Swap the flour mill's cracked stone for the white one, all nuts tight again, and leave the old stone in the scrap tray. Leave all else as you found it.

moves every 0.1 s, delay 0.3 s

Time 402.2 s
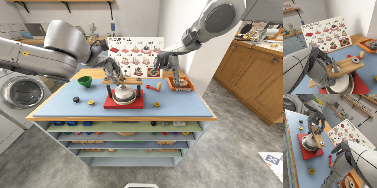C539 R524549341499600499439500580073t509490633i516612634m507547580r489544571e622503293 L473558351538593503503502400043t514479634i526421635m507421636r489453560e376494283

L499502498t501477495
L500501499t501477495
Lt501477495
Lt501477495
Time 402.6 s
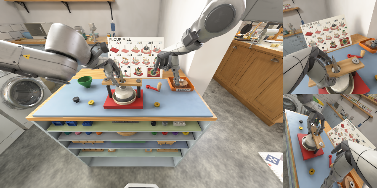C539 R524549341499600499439500580073t509490633i516612634m507547580r489544571e622503293 L472560350538593503503502400043t514479634i526421635m507421636r489453560e375495283

Lt501477495
Lt501477495
Lt501477495
Lt501477495
Lt501477495
Lt501477495
Lt501477495
Lt501477495
Lt501477495
Lt501477495
Lt501477495
Lt501477495
Lt501477495
Lt501477495
Lt502477495
Lt502477495
Lt502477495
Lt502477495
Lt502477495m499512497
Lt502477495
Lt502477495
Lt502477495
Lt502477495
Lt502477495
Lt502477495
Lt502477495
Lt502477495
L501500498t502477495
L501502498t502477495
L500502499t502477495
L499502499t502477495
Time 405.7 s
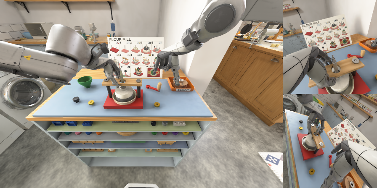C539 R524549341499600499439500580073t509490633i516612634m507547580r489544571e622503293 L472560351538593503503502400043t514479634i526421635m507420636r489453560e375495284

L499503499t502477495e502499502
L500503498t502477495
L501503498t502477495
L501503498t502477495
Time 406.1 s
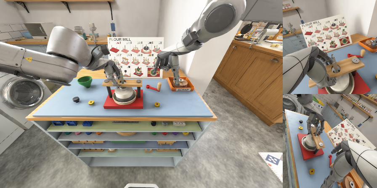C539 R524549341499600499439500580073t509490633i516612634m507547580r489544571e622503293 L472561351538593502503502400043t514479634i526421635m507420636r489453560e375495284

L500503499t502477495
L500502499t502477495
L500502499t502477495
L500502499t502477495
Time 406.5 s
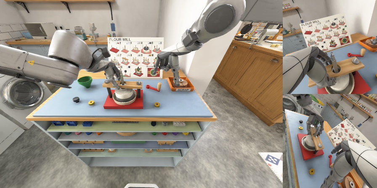C539 R524549341499600499439500580073t509490633i516612634m507547580r489544571e622503293 L473563350538593503503502400043t514479634i526421635m507420636r489453560e375496285

L500503499t502477495
L500503499t502477495
L500499499t502477495
Lt502477495m499512496
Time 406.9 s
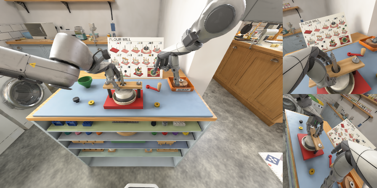C539 R524549341499600499439500580073t509490633i516612634m507547580r489544571e622503293 L473565351538593503503502400043t514479634i526421635m507420636r489453560e375496286

Lt502477495
Lt502477495
Lt502477495
Lt502477495
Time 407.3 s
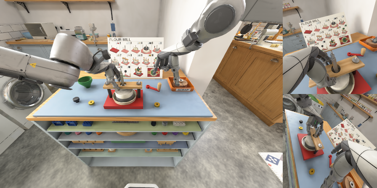C539 R524549341499600499439500580073t509490633i516612634m507547580r489544571e622503293 L473565351538592502503501400043t514479634i526421635m507420636r489453560e375496286

Lt502477495
Lt502477495
Lt502477495
Lt501477495
Lt501477495
Lt501484497i499508499m500509498
Lt500495500i500502500m500503500
Lt500501500i500499500m500499500
hold
Li500499500
Lt500501500i500499500m500499500
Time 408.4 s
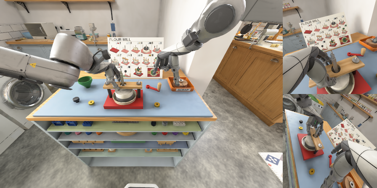C539 R524549341499600499439500580073t509490633i516612634m507547580r489544571e622503294 L472565351538592502503501400046t513481634i526419636m507419636r489453560e375496286

Lt500503500i500497500m500497500
Lt499507500i500493500m500492500r500502504
Lt499509500i500491500m500490500r500501505
Lt499508500i500491500m500491500r500501506
Lr500501506
hold
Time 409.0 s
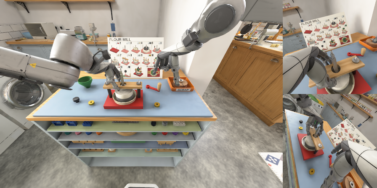C539 R524549341499600499439500580073t509490633i516612634m507547580r489544571e622503294 L472565351538593503503502400057t513486634i526414636m507413636r489454562e375496286

Lm500499499r500502504
hold
hold
hold
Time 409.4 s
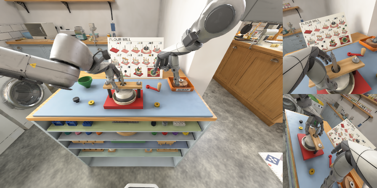C539 R524549341499600499439500580073t509490633i516612634m507547580r489544571e622503294 L472565351538592503503502400070t512492634i526407636m507406636r489455569e375496286

hold
R500501499t501504501i500494501 L500495499
R500503499t501507501i500490501 L498489499
R499506498t502510501i500488501 L496479499
R499509498500499500500t502510500i500490500 L493471498500501501500
R499511498t502509500i500490500 L487469498500504503500
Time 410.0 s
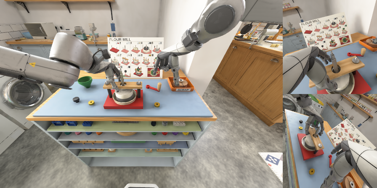C539 R524550341499600499439500580066t509494634i516606635m507547580r489544571e622503294 L472563351538592503503502400070t512492634i526407636m507406635r489457571e375496285

R499513499500499500500t501509500i500490500 L482473498500507505500
R498515498500499500500t502509500i500489500 L479482498501510506500
R497515498t502510500i500489500 L478492498501512508500e492500486
R498514498500499500500t502509500i500495500 L478496498501513509500
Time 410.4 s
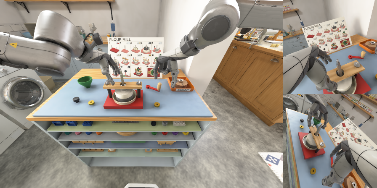C539 R524554341499600499439500579047t511506634i516592635m507547580r489544571e622505295 L467552350535594501498502400070t512492634i526407636m507406635r489457571e372493277

R498514498500499500500t500498500 L479495497501513509500
R498515498t500505499i501491499m500500499r500500499 L479496497501513508500
R498514499501499500500t500498500i500498500m500500501r500500501 L479497497500513508500
R498514499t501502500m500500501 L479500497501513508500
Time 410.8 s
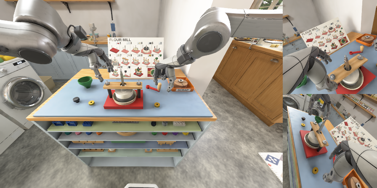C539 R523561340500600499437501578033t513516634i516583636m507547580r489544571e622507297 L458550350524597497480502402070t512492634i526407636m507406635r489457571e369494271

R498514498500499500500t500503500r500500501 L480502496502514507500
R498514498t501510499i501492499m500500499r500500499 L481505495502514506500
R499514498500499500500t500501500i500501500m499500500r500500499e499504503 L482506494502515504500
R499514499500499500500t500501500i500501500r500499500 L483507493502515504500
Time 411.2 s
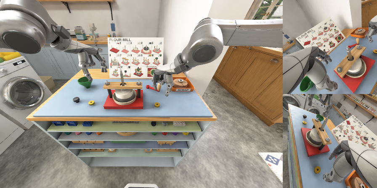C539 R522567340500600500436500577031t513517634i516581636m507547581r489544572e622510299 L449550348513599495461501408070t512492634i526407636m507406635r489457571e365497267

R499514499i499505500r500500501 L483507492502515504500
R499514499500499500500 L483507493502514504500
R499514498m501500500 L483507494502514504500e494506492
R499513498500499500500 L484506494502513503500
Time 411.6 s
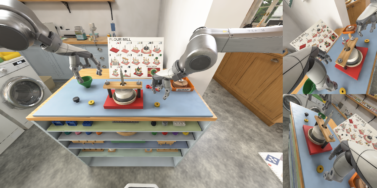C539 R521573340500600499435500576027t514520634i517580635m506547580r489543571e621511300 L441552346506600496442500418070t512492634i526407636m507406635r489457571e361502263

R499511498 L486505494502512503500
R500508498500499501500 L490504496501508502500
R500505499 L494501498501505502500
hold
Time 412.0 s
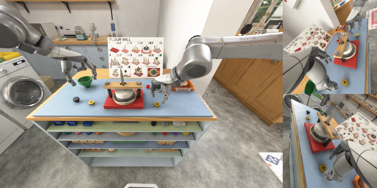C539 R520578340500600499434501576027t514521634i516581635m507547580r489544572e621513302 L434556344501600499428500431070t512492634i526407636m507406635r489457571e358506259

hold
hold
hold
R501501499t500501500i500499500
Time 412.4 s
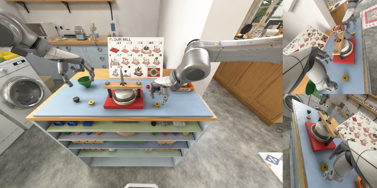C539 R520580340499600499434500575027t514521634i516581635m507547580r489544572e621514302 L432556344500600500425499434070t512492634i526407636m507406635r489457571e358506259

R501503499t500502500i500498500
R500507499t501512498i502488498m500500498r500500498
R500511499t500501500i500498500m499500500r500500499
R500513498t500507499i500494499m500500499r500500499
R501512498t499495501i499505501m500500501r500500501
R501508498
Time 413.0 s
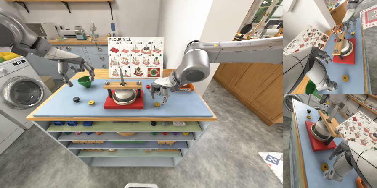C539 R520582340499600499434500575017t515527633i517574634m507547579r489544571e621516303 L432556344500600500425499434070t512492634i526407636m507406635r489457571e358506259

R501505498
hold
R501500499
hold
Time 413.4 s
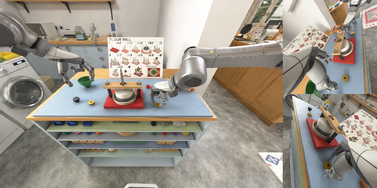C539 R520587340499600499434500575022t514524634i516578635m507547580r489544571e621518304 L432556344500600500425499434070t512492634i526407636m507406635r489457571e358506259

hold
Rt501504500i500497500
Rt501505500i500496500
Rt501505500i500496500
Rt501504500i500496500
Rt501503500i500496500
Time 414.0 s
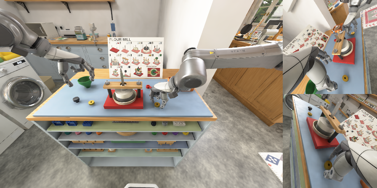C539 R520587339499600499434500575021t514525634i516577635m507547580r489544571e621518304 L432556344500600500425499434070t512492634i526407636m507406635r489457571e358506259

Rt501503500i500496500
Rt500499500i500498500
Rt500503499i500497499m500500499r500500499
Rt501508498i501493498m500500497r500500497
Rt501510498i501491498m500500496
Rt501510498r500500497
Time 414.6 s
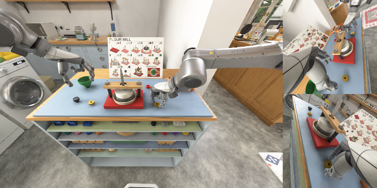C539 R520587339499600499434500575015t515528634i517573636m507547580r489544571e621518304 L432556344500600500425499434070t512492634i526407636m507406635r489457571e358506259

Rt501509498m500500497r500500497
Rt501509498i501491498m500500497r500500497
Rt500509498m500500497r500500497
Rt500509498m500500497r500501497
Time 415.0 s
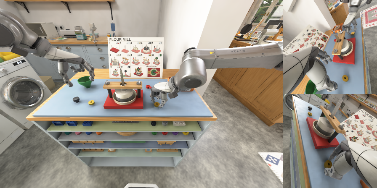C539 R520587339499600499434500575013t515530634i517572635m507547576r489544568e621518304 L432556344500600500425499434070t512492634i526407636m507406635r489457571e358506259

R501497499
R501494499t501509498m500500497r500501497
R500487499e499492497
R500479499t501509498m500500497r500501498
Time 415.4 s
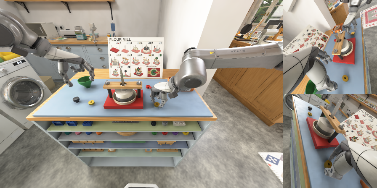C539 R520587339499600499434500575013t515530634i517572635m507547572r489544564e621518304 L432556344500600500425499434070t512492634i526407636m507406635r489457571e358506259

R500470499
R500465499t500509498m500501498r500501499
R498463500t500509498
R495462501t500509498m500501499
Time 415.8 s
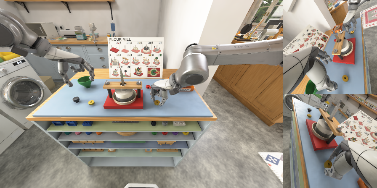C539 R521581339499600499434500575013t515530634i517572635m507547569r489545561e621514302 L432556344500600500425499434070t512492634i526407636m507406635r489457571e358506259

R490462503500499500500t500509498
R485465506500498500500t500509498e485486506
R481469509500498500500t500509498
R478473512500498500500t500509498
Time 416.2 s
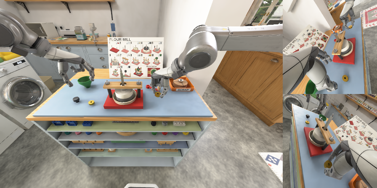C539 R519565340499600499434500575014t515530634i517571635m507548567r489546560e620508300 L432556344500600500425499434070t512492634i526407636m507406635r489457571e358506259

R475478513500497500500t500509498
R472485514t500509498
R471494513501499500500t500509498
R473502510t500509498
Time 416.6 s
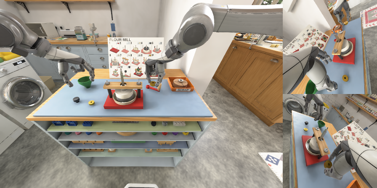C539 R511554345499600499432501573014t515530634i517571635m507548567r489546560e611504305 L432556344499600500425499434070t512492634i526407636m507406635r489457571e358506259

R479505507t500509498e480499512 L501499498
R487504504t500509498
R494502501t500509498
Rt500509498
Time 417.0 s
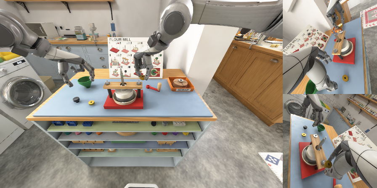C539 R499552350500600499430501572013t515530634i517571635m507548567r489546560e601503312 L432556344499600500425499434070t512492634i526407636m507406635r489457571e358506259

Rt500509498
R501499499t500509498
Rt500509498
Rt500509498
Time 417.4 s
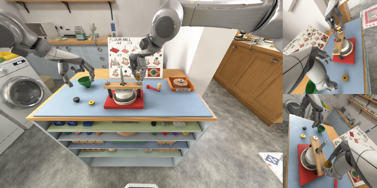C539 R496553351500600499430500572013t515530634i517571635m507548567r489546560e599503313 L432556344500600500425499434070t512492634i526407636m507406635r489457571e358506259

R501500499t500509498
R502501499t500509498
R503502499t500509498
R503502499t500509498
R502503498t500509498
R502503498t500509498
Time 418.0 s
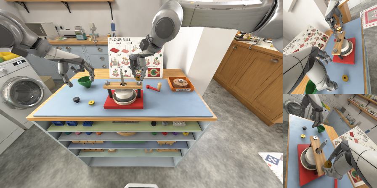C539 R496554351500600499430500572013t515530634i517571635m507548567r489546560e599503313 L432556344500600500425499434070t512492634i526407636m507406635r489457571e358506259

R501503499t500509498
R501503499t500509498
R500503499t500509498
R501503499t500509498
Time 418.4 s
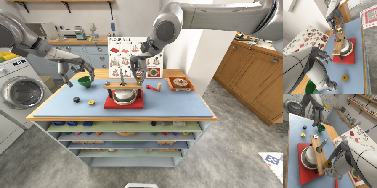C539 R497555351500600499430500572013t515530634i517571635m507548567r489546560e600504313 L432556344500600500425499434070t512492634i526407636m507406635r489457571e358506259

R501503499t500509498
R501503499t500509498
R501502499t500509498
R501499499t500509498
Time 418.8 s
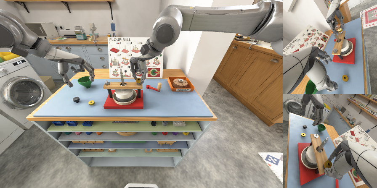C539 R497557351500600499430500572013t515530634i517571635m507548567r489546560e600505313 L432556344500600500425499434070t512492634i526407636m507406635r489457571e358506259

Rt500509498
Rt500509498
Rt500510498
Rt500510498
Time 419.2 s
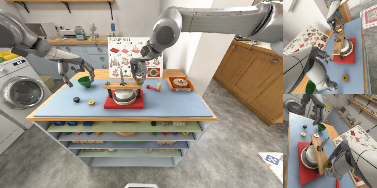C539 R497557351500600499430500572014t515530634i517571635m507548567r489546560e599505313 L432556344500600500425499434070t512492634i526407636m507406635r489457571e358506259

Rt500509498
Rt500509498
R501499499500504500500t500509498
R501499499500510500500t500510498
R501500498500522500500t500509498
R501500498500534500500t500509498
R500499499501542500500t500509498
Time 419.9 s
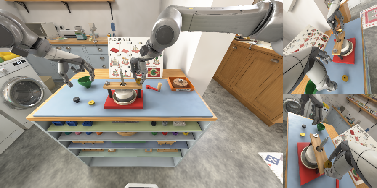C539 R497557351500600499435500576013t515530634i517571635m507548567r489546560e598503313 L432556344500600500425499434070t512492634i526407636m507406635r489457571e358506259

R500499499501543500500t500509498
R501499499501543499500t500509498e456474497
R502500499500543499500t500509498
R501500499500544499500t500509498
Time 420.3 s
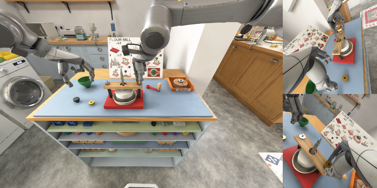C539 R497557351498600499483500599013t515531634i517571635m507548567r489546560e587492311 L432556344500600500425499434070t512492634i526407636m507406635r489457571e358506259

R501500499500543499500t500509498
R501500499501543499500t500508498e453494502
R501500499500543499500t500509498
R501500498500544499500t500509498
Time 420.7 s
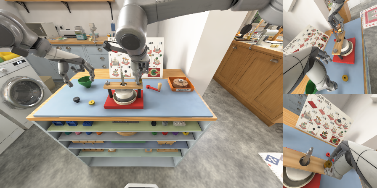C539 R498557351498600500543501590012t515531634i517571635m507548567r489546560e570486311 L432556344499600500425499434070t512492634i526407636m507406635r489457571e358506259

R501500498500543499500t500509498e459501500
R501500498500534499500t500509498e466498496
R501499498500522499500t500509498e476497495
R501499498500511500500t500508498
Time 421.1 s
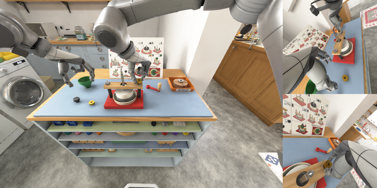C539 R498558350499600501587500549012t515531634i517570635m507548567r489546560e554485311 L432557344499600500425499434070t512492634i526407636m507406635r489457571e358506259

R501500498500504500500t500508498
Rt500508498
Rt500508498
Rt500507498i501493498
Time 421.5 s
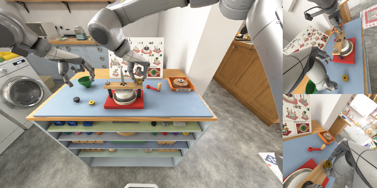C539 R498558350500600501595500530012t515531634i517571635m507548567r489546560e548484310 L432556344500600500425499434070t512492634i526407636m507406635r489457571e359506259

Rt500503499i500497499
Rt500499500i499500500
Ri500501500
Rt500499500
Rt500499500i501501500
Rt499497500i500502500
Rt499495500i500505500m500499503r500499502
Rt499495500m500499506r500499506
Ri499502500m500500507r500499506
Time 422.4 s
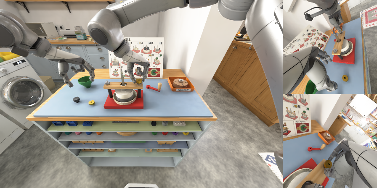C539 R498558350500600501595499530016t515529634i517574635m507548567r489546560e548484310 L432556344500600500425499434070t512492634i526407636m507406635r489457571e358506259

Rm500500507r500499506
R501499499500495500500m500500506r500499505
R501499499500489500500m500500502r500499504
R502499499500477500500m499500502
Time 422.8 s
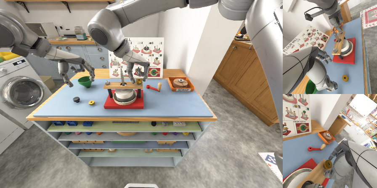C539 R498558350500600501595499530022t514524634i516577635m507548575r489545567e548484310 L432556344500600500425499434070t512492634i526407636m507406635r489457571e358506259

R501499499500465500500m499500502e523492495
R501499499500458501500
R501498499500456501500
R502499499500456500500m500500501
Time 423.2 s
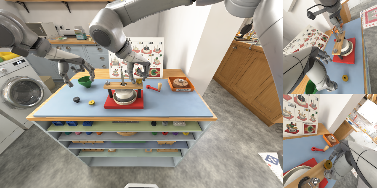C539 R498558350500600501582499558022t514524634i516577635m506547579r489544571e554482308 L432556344500600500425499434070t512492634i526407636m507406635r489457571e359506259

R502499499500456500500e542505499
R501500499500456501500
R501499499500456501500
R502500499500456501500
